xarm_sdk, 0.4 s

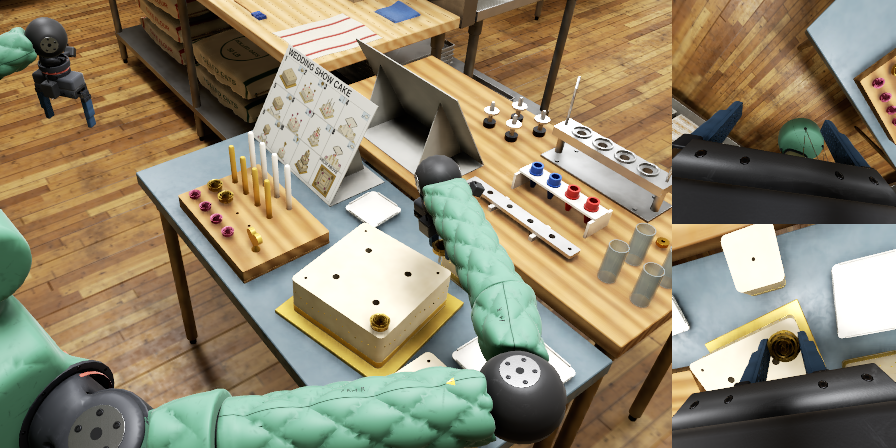R 826 -370 190, 19 -7 -98, -34 -94 0, 38. L 641 566 270, 0 0 -100, 26 -97 0, 110. Base. Camera -152 -743 1151, 63 41 -66, 56 -83 1
right.set_servo_cartesian([826.1, -369.8, 189.6, -179.9, -11.9, -20.0])
right.set_gripper_position(297)
left.set_servo_cartesian([640.9, 566.0, 270.3, -180.0, 0.1, 15.0])
left.set_gripper_position(850)
base.move(0.0, 0.0, 0.0)

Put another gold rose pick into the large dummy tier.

right.set_servo_cartesian([826.0, -370.7, 179.7, -180.0, -12.1, -20.0])
right.set_gripper_position(236)
left.set_servo_cartesian([641.1, 566.8, 269.6, -180.0, 0.1, 15.0])
base.move(0.0, -0.1, 0.0)
